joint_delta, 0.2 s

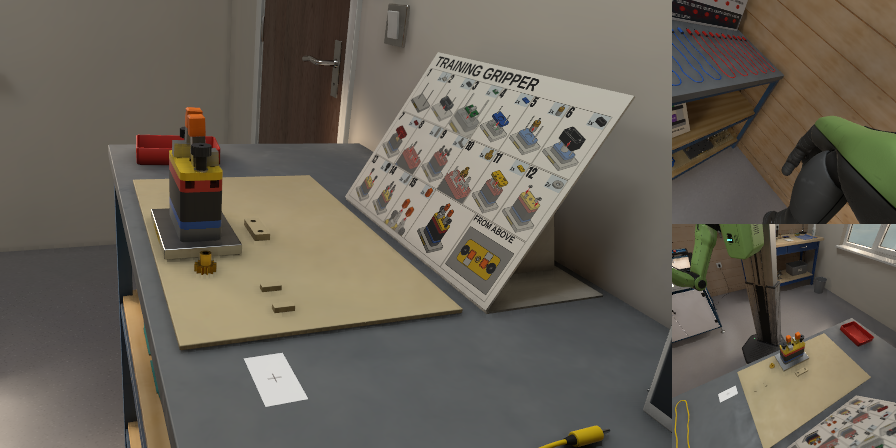R joints 28 12 111 -104 19, 567 -251 229, 0 0 -100, 93 -36 0, 28, tips 15 17 124, 15 76 125, 6 44 74, -10 40 66. Torso joints 816. Base. Camera 935 -179 340, -40 85 -36, 89 45 9

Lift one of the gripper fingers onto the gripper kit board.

R501499499500498501t500501500i500500500m500500499r500500500 B500500526
